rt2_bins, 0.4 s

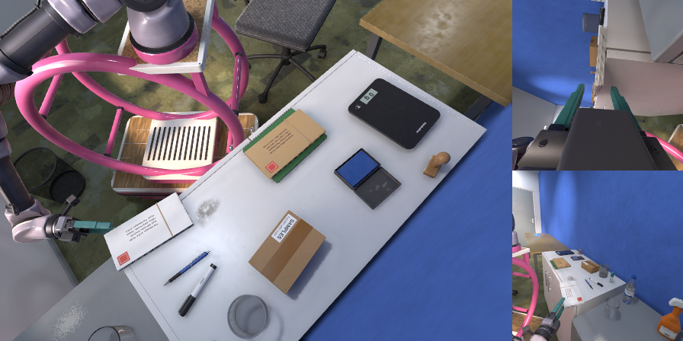R 74 -582 7, 100 -2 0, 0 0 -100, 50. Camera 543 -743 746, -10 41 -91, 100 4 -9

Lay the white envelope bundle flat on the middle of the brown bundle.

0 131 128 128 128 128 128 86
